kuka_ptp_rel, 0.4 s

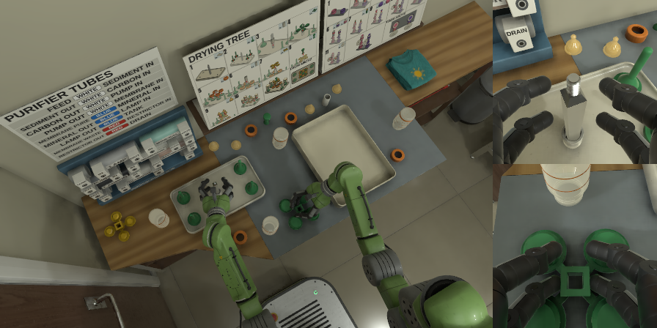R joints 13 -19 74 44 90 -133 46, 488 -127 54, 1 64 -76, 100 -1 0, 20, tips 18 -18 147, 18 18 146, -18 20 147, -18 -20 148. L joints -2 -12 67 51 38 -63 82, 699 106 124, 76 -31 -57, -38 -92 0, 42, tips 18 29 147, 18 -29 147, -18 -28 146, -18 29 146. Torso joints 729. Base. Camera 327 173 1397, 29 -15 -95, -47 -88 -1

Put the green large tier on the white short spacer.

R: PTP_REL {A1 0.17, A2 -0.33, A3 2.77, A4 -1.00, A5 1.79, A6 -2.20, A7 2.40}
R: GRIP(20.1)
R: SET_middle({middle_x 0.0, middle_y -0.9, middle_z -1.0})
R: SET_ring({ring_x 0.0, ring_y 1.2, ring_z -1.1})
L: PTP_REL {A1 -0.55, A2 0.17, A3 10.53, A4 -0.22, A5 1.29, A6 -15.20, A7 10.76}
L: GRIP(42.0)
